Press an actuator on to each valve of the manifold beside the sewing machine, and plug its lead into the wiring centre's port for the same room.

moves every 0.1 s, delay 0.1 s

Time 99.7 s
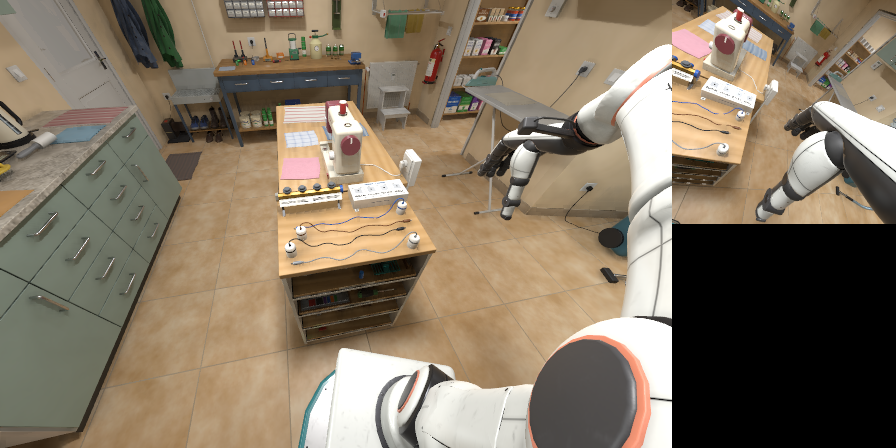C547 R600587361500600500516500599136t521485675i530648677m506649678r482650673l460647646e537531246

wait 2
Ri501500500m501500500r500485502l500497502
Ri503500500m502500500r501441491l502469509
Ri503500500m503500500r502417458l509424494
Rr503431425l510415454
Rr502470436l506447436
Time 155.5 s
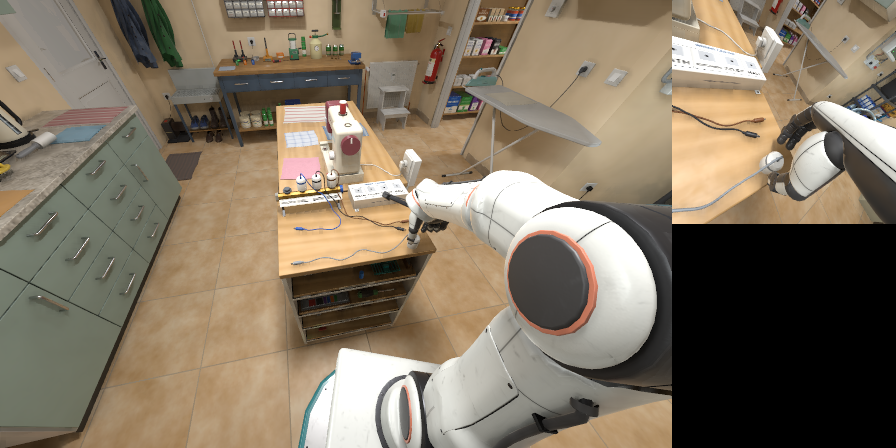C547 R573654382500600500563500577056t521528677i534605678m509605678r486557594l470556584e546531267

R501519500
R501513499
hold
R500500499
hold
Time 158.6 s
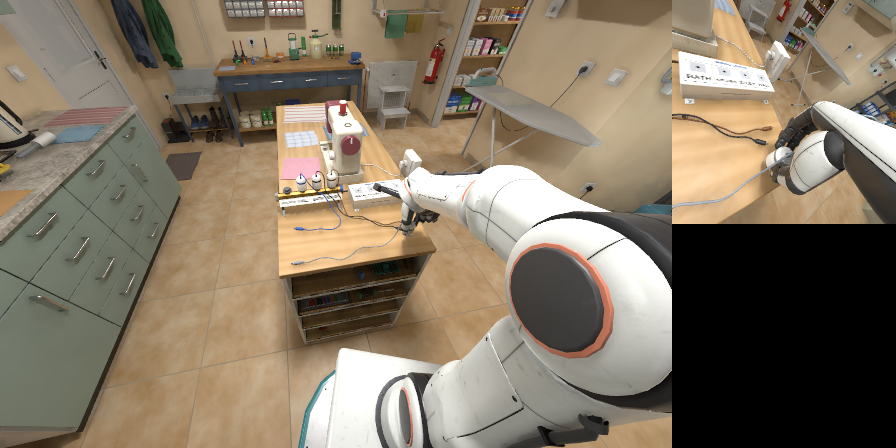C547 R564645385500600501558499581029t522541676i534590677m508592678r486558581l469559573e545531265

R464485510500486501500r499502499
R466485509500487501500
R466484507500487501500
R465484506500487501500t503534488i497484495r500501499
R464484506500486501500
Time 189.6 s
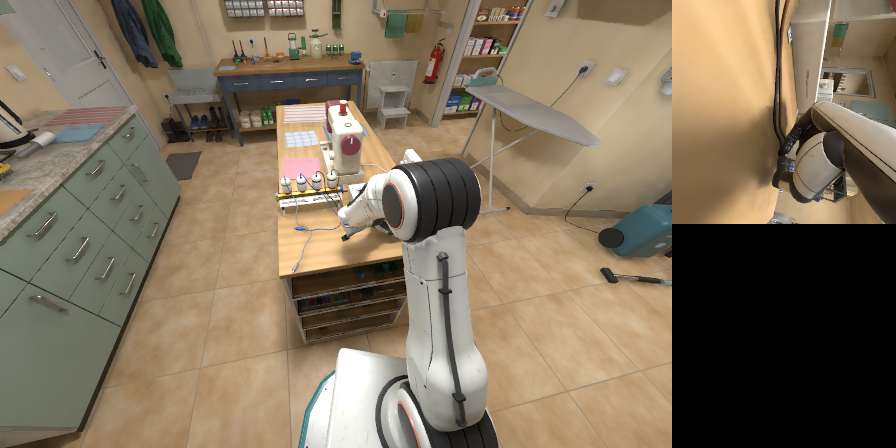C547 R568669400579560488516500599000t524551655i526579658m509562595r486559585l470558577e531549307

Rl500500499
Rt501505498i501495497m500500499r499501498
Rm500500498l500501498
Rm500501497r500501498
hold
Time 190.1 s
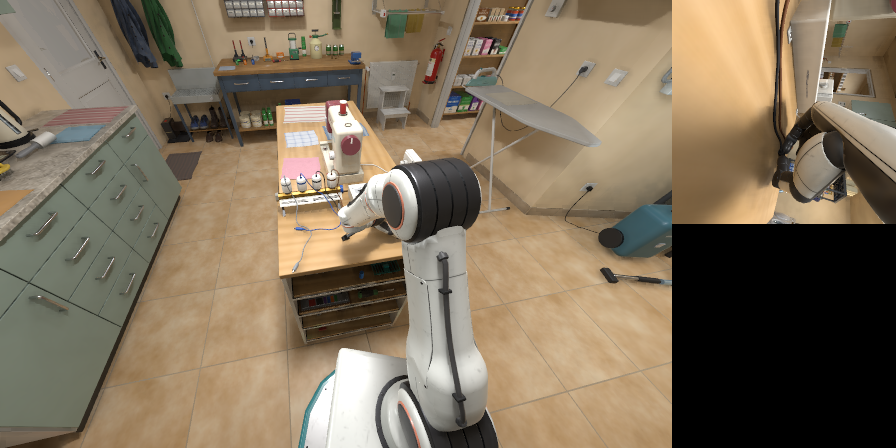C547 R568669400579560488516500599000t524551655i526579657m509563594r485560583l469558575e531549307

R501498499
R500495499r500500499l501500499
R500492499i501496498
R500490499t500503499m500499501r500500501l501500501
R500489499m500499503r500499502
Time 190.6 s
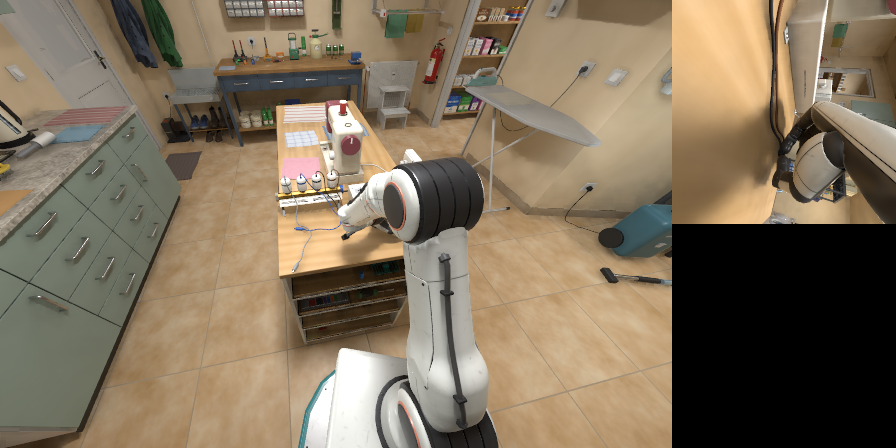C547 R568667400579560488516500599000t524551655i526579657m509564592r486560582l469558574e532548306

R501488499i500497499r500499503l501499502
R501489499m500500503l500499502
R501490500
R501491500
R501490499
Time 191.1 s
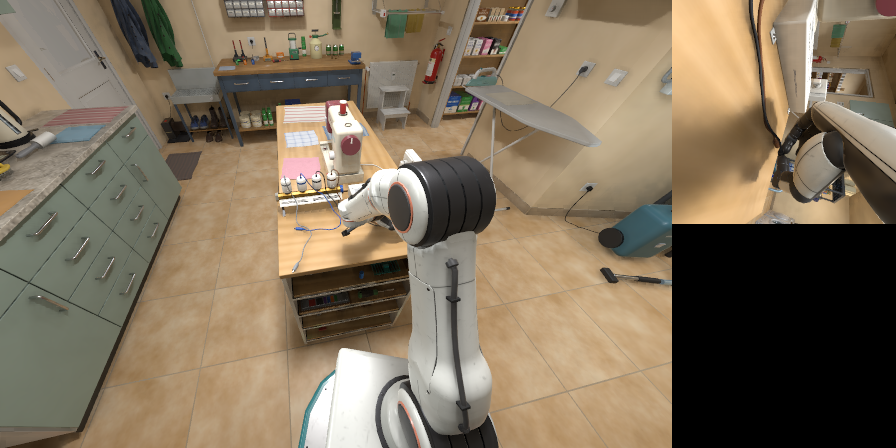C547 R568661400579560488516500599000t524551655i526579658m509562596r486559585l469557577e532546303

R501491498
R500494498
hold
hold
R501499499
Rt501504498i501495497
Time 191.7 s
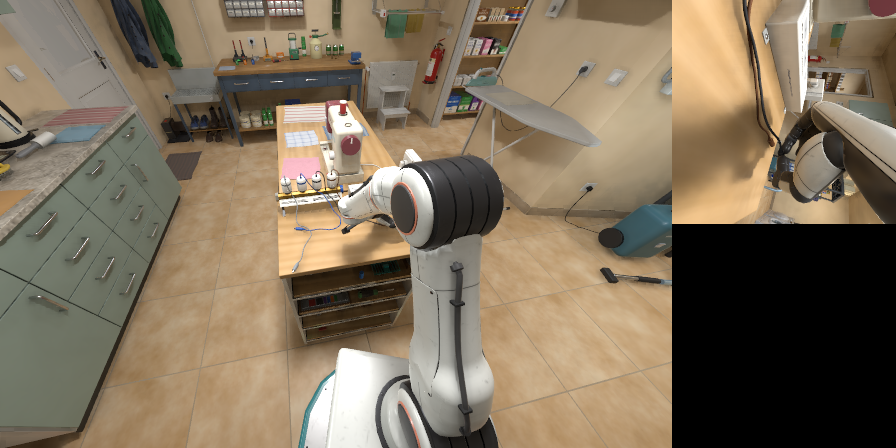C547 R568659400579560487516500599000t524551655i526579658m509562596r486559585l469557577e533545301

Rm500500498r499501499l501501499
Rm500500497r499501498l501501498
Rr500501497
Rt500505498m500501498l500501498
hold
